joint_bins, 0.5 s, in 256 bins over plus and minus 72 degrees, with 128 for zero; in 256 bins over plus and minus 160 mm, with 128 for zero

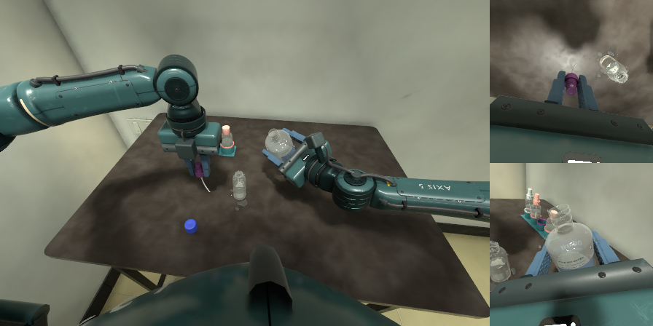R joints 76 49 -101 125 -21 -40 -112, 499 -42 128, 78 61 -15, 59 -63 50, 64. L joints 91 41 -85 114 93 -95 72, 405 139 111, 0 0 -100, -1 -100 0, 22. Torso joints 267. Base. Head 5 45. Camera 110 7 440, 70 6 -71, 9 -100 0

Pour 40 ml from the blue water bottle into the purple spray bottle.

122 135 136 128 132 136 146 126 128 128 128 128 128 128 128 0 128 128 128 128 128 128
